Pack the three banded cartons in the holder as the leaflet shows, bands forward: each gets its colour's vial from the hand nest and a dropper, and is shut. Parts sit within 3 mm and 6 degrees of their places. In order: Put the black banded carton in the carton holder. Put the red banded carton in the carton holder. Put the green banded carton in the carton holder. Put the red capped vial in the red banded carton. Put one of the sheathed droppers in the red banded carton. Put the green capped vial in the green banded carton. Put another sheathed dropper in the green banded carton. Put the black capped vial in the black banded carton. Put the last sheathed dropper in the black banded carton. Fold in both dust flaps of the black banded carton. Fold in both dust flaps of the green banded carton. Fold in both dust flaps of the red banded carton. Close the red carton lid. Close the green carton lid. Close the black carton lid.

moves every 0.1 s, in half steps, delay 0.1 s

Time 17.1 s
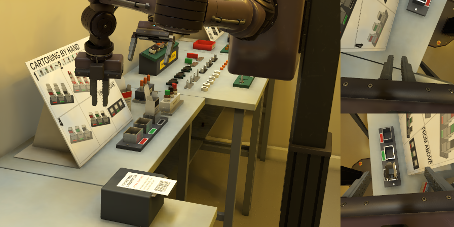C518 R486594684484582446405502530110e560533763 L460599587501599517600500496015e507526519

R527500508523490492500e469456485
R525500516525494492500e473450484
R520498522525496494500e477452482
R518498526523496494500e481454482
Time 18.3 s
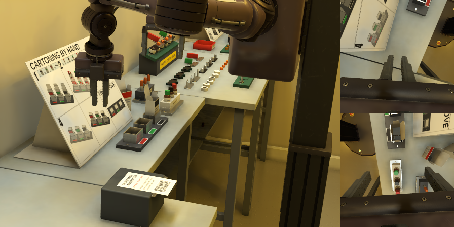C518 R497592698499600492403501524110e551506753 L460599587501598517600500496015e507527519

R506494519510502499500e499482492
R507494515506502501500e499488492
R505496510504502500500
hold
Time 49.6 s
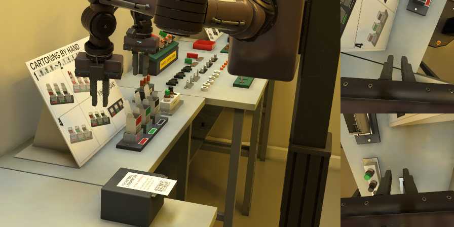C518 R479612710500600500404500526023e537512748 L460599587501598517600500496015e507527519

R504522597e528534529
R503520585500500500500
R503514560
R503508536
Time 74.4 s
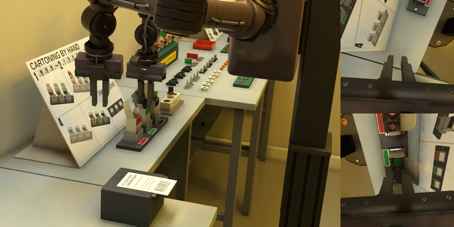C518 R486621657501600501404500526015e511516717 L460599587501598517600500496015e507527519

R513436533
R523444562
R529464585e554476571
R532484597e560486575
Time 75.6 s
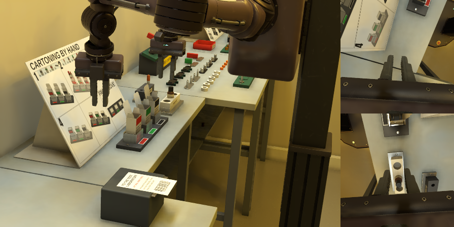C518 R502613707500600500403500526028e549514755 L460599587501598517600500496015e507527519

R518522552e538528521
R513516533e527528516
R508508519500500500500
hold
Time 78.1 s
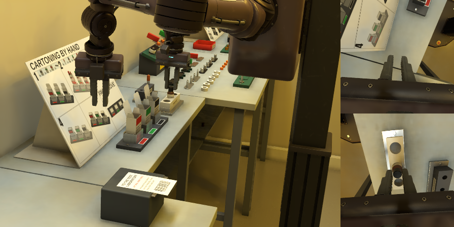C518 R505625720500600500403500526017e559525762 L460599587501598517600500496015e507526519

hold
hold
R502472500
R502444498
R499422488
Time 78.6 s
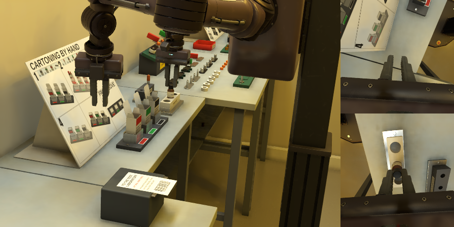C518 R505621720499600500404499526016e560525762 L460599587501598517600500496015e507526519

R494414473
R485430446e458454476
R475456420e427440460
R468474405e412446448
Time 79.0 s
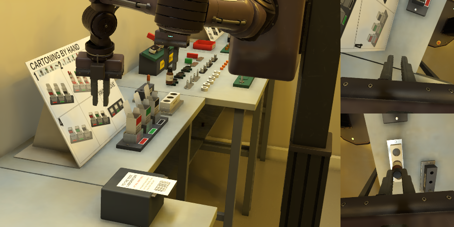C518 R503605711499600500404499526016e558518760 L461599587501599517600500496015e507527519

R468484401e414462446
R472492401
R472496403
R475500414
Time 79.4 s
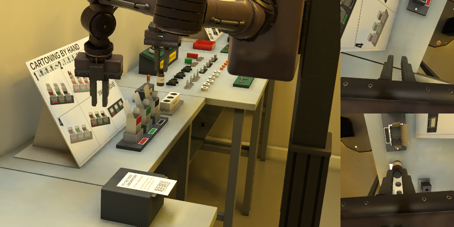C518 R496602689500600500403500526016e539508748 L460599587501598517600500496015e507527519

R478502426
R485502446
R491502467
R497502488
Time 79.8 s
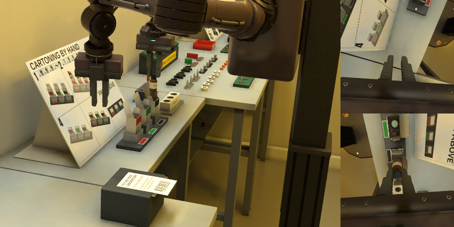C518 R491603674500600500403500526016e526508736 L460599586501598517600500496015e507527519

R502500498
hold
hold
hold
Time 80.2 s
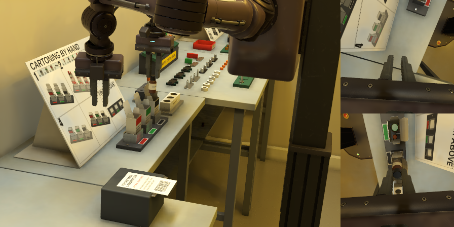C518 R490603673500600500403500526016e524508735 L460599587501598517600500496015e507527519

hold
R502498502
hold
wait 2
R504516504e495502494
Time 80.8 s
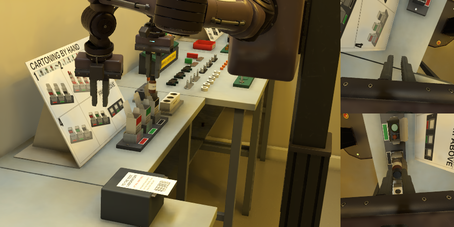C518 R490603673500600500403500526016e524508735 L460599587501598517600500496015e507527519

R504534504502500500500
R502540502
R502540502
R502538502
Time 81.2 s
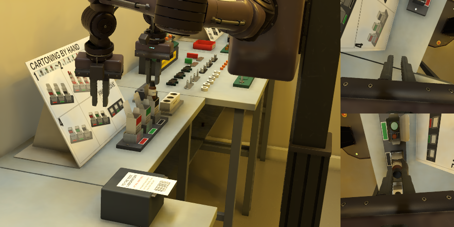C518 R490609674500600501403500526016e522510733 L460599587501598517600500496015e507527519

R504536502
R504532500
R504526500500500502510
R502516502500500500503
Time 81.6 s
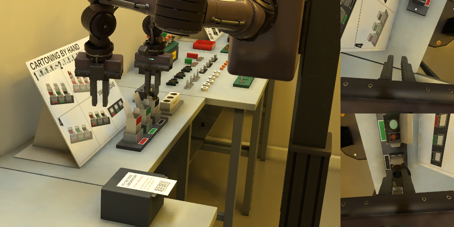C518 R490617674500600501403500526016e520515733 L460599587501598517600500496015e507527519

hold
hold
R504498500
hold
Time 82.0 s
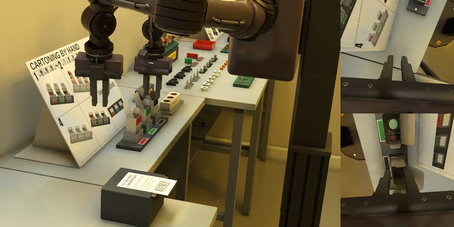C518 R490620674500600501403500526026e519517733 L460599587501598517600500496015e507527519

hold
hold
hold
R502472502
R501450512500500502504e519470510
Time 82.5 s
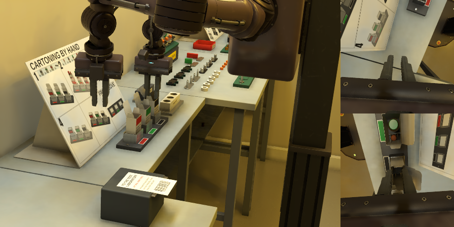C518 R490620674500600501403500526019e519516733 L460599587501598517600500496015e507527519

R500460546e537474531
R499484584e550492550
R495500604e555504557
R495506608e554508551
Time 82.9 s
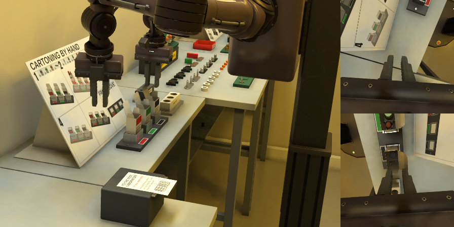C518 R490612683499600501403499526020e527512740 L460599586501598517600500496015e507527519

R495508604e551508543
R495508602500500498500e547510536
R495508602e545512532
R495508604e542510528
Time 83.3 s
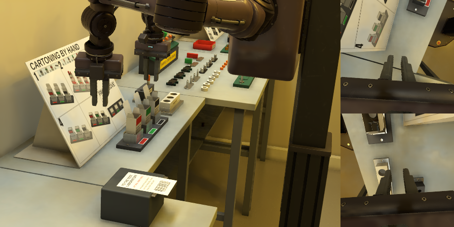C518 R488614707500600500403500526023e540514750 L460599587501598517600500496015e507527519

R495508606e536522525
R495508604e536528525
R495508604e529522519
R495506602e517510510
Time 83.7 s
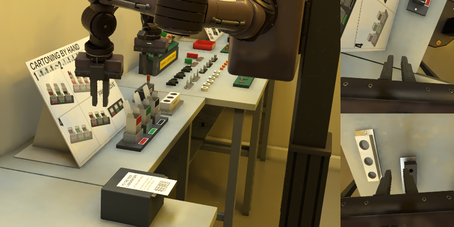C518 R486616730500600500403500526023e549518757 L460599587501598517600500496015e507527519

R494506594e511510507
R495506582e505520506
R497504558
R501502536
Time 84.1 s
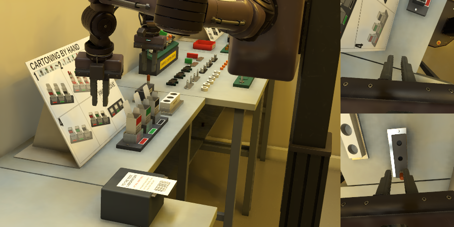C518 R484618751500600500403500526023e553522759 L460599587501598517600500496015e507527519

R501500516
hold
hold
hold
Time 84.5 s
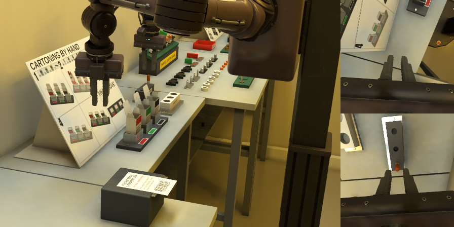C518 R484618756500600500403500526023e554523759 L460599587501599517600500496015e507527519

R502498498
hold
R502498496
hold
hold
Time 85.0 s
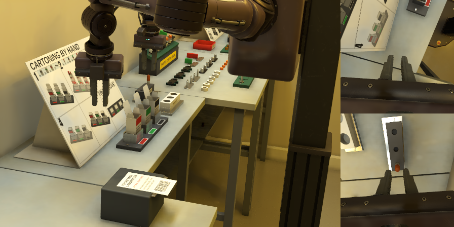C518 R484618756500600500403500526023e554522759 L460599587501598517600500496015e507527519

hold
R502516500
R502532500
R502532500
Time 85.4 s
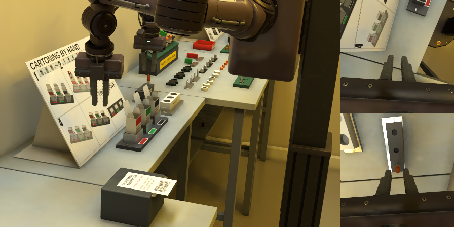C518 R484621756500600500403500526023e553523759 L460599587501598517600500496015e507527519

R502522500
R502510498
R502502498
hold
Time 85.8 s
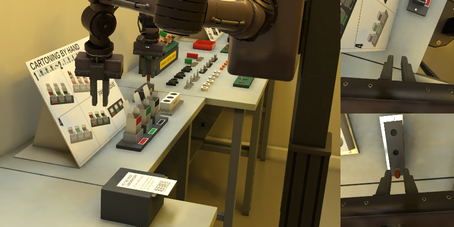C518 R484625756500600501403500526023e552525759 L460599587501599517600500496015e507527519

R502498500498500500485
R502500500
hold
hold
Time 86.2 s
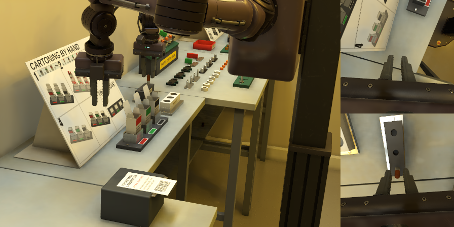C518 R484625756500600500403501526023e552525759 L460599587501598517600500496015e507527519

hold
hold
hold
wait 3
R502470498
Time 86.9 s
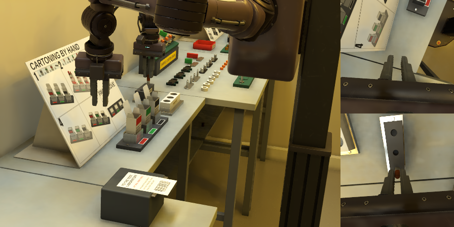C518 R484625756500600500403500526011e552525759 L460599587501598517600500496015e507527519

R505440494
R508422479
R516422455
R522444428
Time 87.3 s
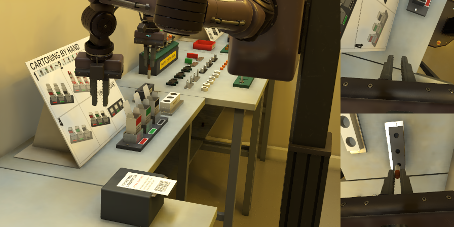C518 R485612753500600500403500526011e555522760 L460599587501599517600500496015e507527519

R526474406
R525490396
R523494394e477488490
R519494393e466470481
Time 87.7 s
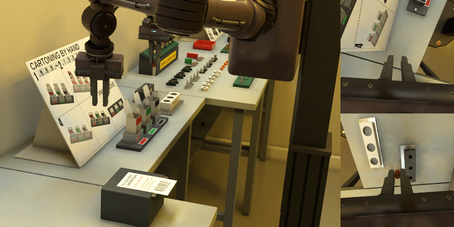C518 R490607732500600500403500526011e557520760 L460599587501598517600500496015e507527519

R515492393e456470476
R511492393e446478471
R507494392e441482467
R505494394
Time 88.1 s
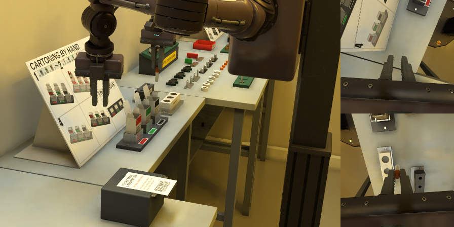C518 R493605708500600500404500526011e548514755 L460599587501598517600500496015e507527519

R501492396
R496492403e436480446
R495494417e447468443
R497494440e464476455
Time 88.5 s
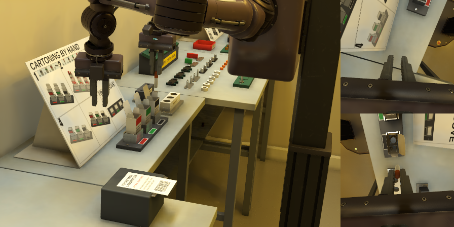C518 R492604686500600500403500526011e533510744 L460599587501598517600500496015e507527519

R499496462
R501498484
R502498498
hold
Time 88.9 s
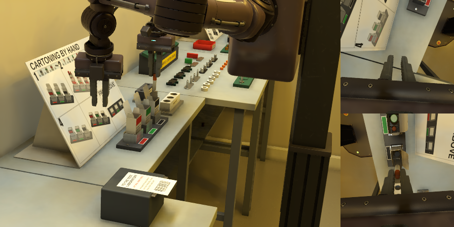C518 R492603678501600500403500526011e528507737 L460599587501598517600500496015e507527519

hold
hold
hold
hold
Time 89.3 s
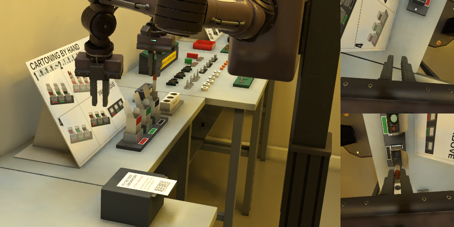C518 R491603678500600500403501526011e528507738 L460599587501598517600500496015e507527519

R504500504
hold
hold
hold
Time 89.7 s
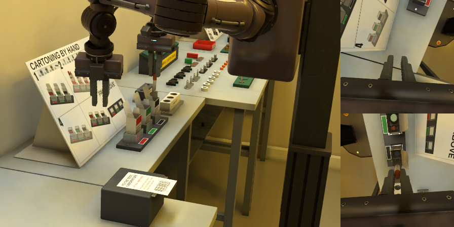C518 R492603679500600500403500526011e528507738 L460599587501598517600500496015e507527519

R502516500
R504534500502500500500
R504542500
R502542500
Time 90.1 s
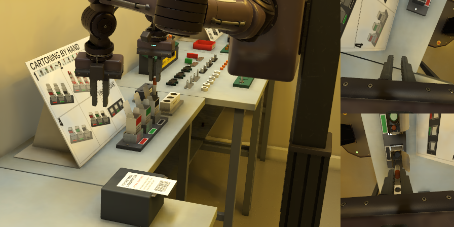C518 R492608678501600501403500526011e526509737 L460599587501598517600500496015e507527519

R502540502
R504538502
R504534500e488514495
R502528500500500500504
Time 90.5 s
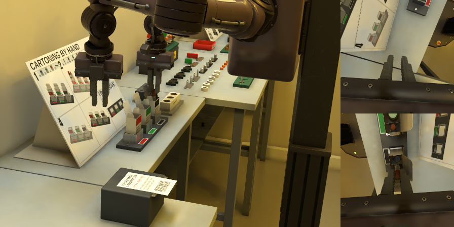C518 R492618678501600501403501526011e523514736 L460599587501598517600500496015e507527519

R502516502
hold
hold
hold
